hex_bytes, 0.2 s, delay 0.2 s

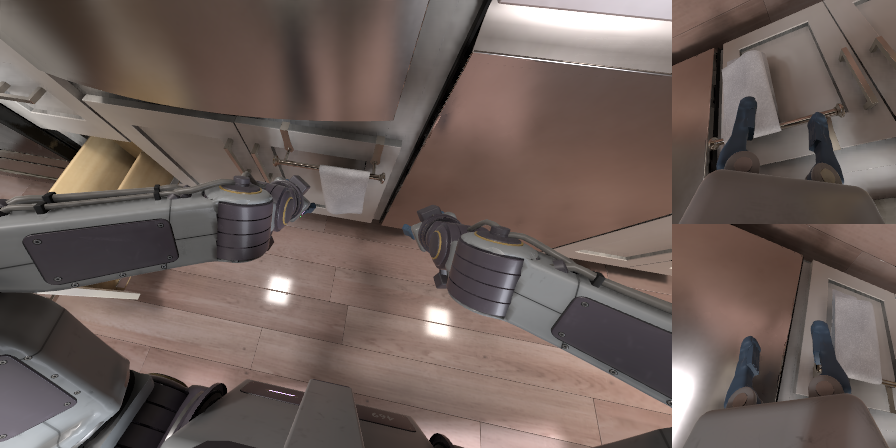R 186 439 171, 12 84 52, -90 31 -29, 58. L -82 426 229, 8 84 53, -73 -32 60, 58. Base. Camera 947, 0 93 36, 100 0 0

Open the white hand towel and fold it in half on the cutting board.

88E90D9509F96A45F34B28906A991F5CA6AB9FD323800800800
